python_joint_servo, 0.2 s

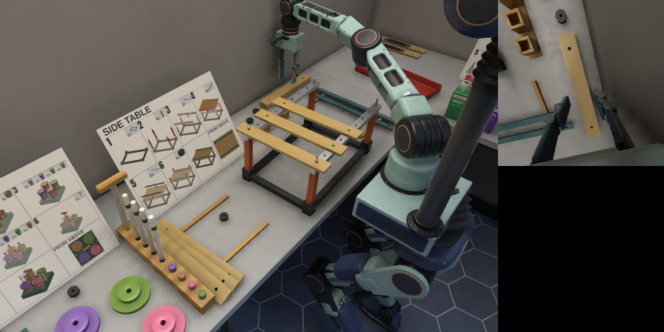R joints 39 74 71 35 -65 93 -96, 662 -262 88, -1 0 -100, 100 -1 -1, 52. Torso joints 276. Base. Camera -172 908 880, 49 -55 -67, -75 -67 0
arm.servo_j([0.684, 1.292, 1.235, 0.616, -1.137, 1.624, -1.671])
arm.gripper.move(0.052)
torso.move(0.276)
base.move(0.000, 0.000, 0.000)

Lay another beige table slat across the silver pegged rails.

arm.servo_j([0.709, 1.318, 1.266, 0.662, -1.176, 1.590, -1.645])
